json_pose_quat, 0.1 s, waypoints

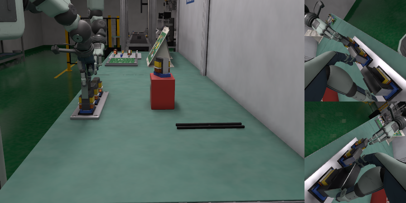R 373 140 124, 4 2 -100, -51 86 0, 66, tips 12 -1 106, 20 77 105, 6 78 105, -8 36 46. L 249 358 123, 2 1 -100, -49 87 0, 81, tips 13 10 104, 20 -88 105, 6 -89 105, -8 -34 55. Base. Camera 1084 -716 342, -45 86 -26, 89 46 1
{"right": {"position": [0.373, 0.140, 0.124], "rotation": [0.021, -0.266, 0.964, 0.005], "gripper": 0.066, "thumb": [0.012, -0.001, 0.106], "index": [0.020, 0.077, 0.105], "middle": [0.006, 0.078, 0.105], "ring": [-0.008, 0.036, 0.046]}, "left": {"position": [0.249, 0.358, 0.123], "rotation": [0.011, -0.253, 0.968, 0.004], "gripper": 0.081, "thumb": [0.013, 0.010, 0.104], "index": [0.020, -0.088, 0.105], "middle": [0.006, -0.089, 0.105], "ring": [-0.008, -0.034, 0.055]}, "base": [0.000, 0.000, 0.000]}

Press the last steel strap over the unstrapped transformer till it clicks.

{"right": {"position": [0.373, 0.141, 0.113], "rotation": [0.018, -0.264, 0.964, 0.006], "gripper": 0.052, "thumb": [0.013, 0.017, 0.108], "index": [0.020, 0.066, 0.106], "middle": [0.005, 0.066, 0.104], "ring": [-0.008, 0.036, 0.047]}, "left": {"position": [0.249, 0.358, 0.122], "rotation": [0.006, -0.252, 0.968, 0.004], "thumb": [0.012, 0.010, 0.103], "middle": [0.005, -0.089, 0.105]}, "base": [-0.001, 0.000, 0.000]}
